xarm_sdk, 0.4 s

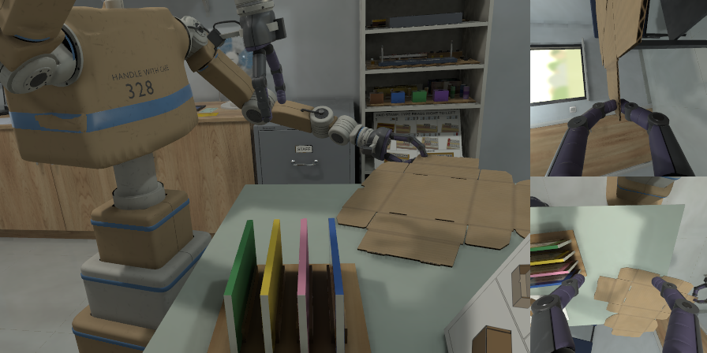R 432 -143 1037, 11 7 -99, -11 99 6, 100, tips 0 -59 146, 0 58 147. L 665 331 802, 93 -28 -22, -22 6 -97, 0, tips 0 5 145, 0 -8 145. Base. Camera 683 -842 1169, -35 88 -33, 94 34 -7
right.set_servo_cartesian([432.4, -143.5, 1036.7, 176.7, 6.8, -174.0])
right.set_gripper_position(673)
right.move_thumb(0.0, -58.7, 145.9)
right.move_index(0.0, 57.7, 147.1)
left.set_servo_cartesian([665.1, 331.1, 802.2, -103.0, -0.1, -106.7])
left.set_gripper_position(0)
left.move_thumb(0.0, 4.7, 144.9)
left.move_index(0.0, -8.0, 144.8)
base.move(0.0, 0.0, 0.0)

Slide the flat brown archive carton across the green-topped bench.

right.set_servo_cartesian([490.4, -131.7, 994.9, 173.6, 17.1, -170.5])
right.set_gripper_position(679)
right.move_thumb(0.0, -59.3, 146.2)
right.move_index(0.0, 57.7, 146.9)
left.set_servo_cartesian([598.7, 330.8, 801.1, -103.2, -0.1, -111.0])
left.move_thumb(0.0, -24.9, 124.1)
left.move_index(0.0, 33.2, 113.4)
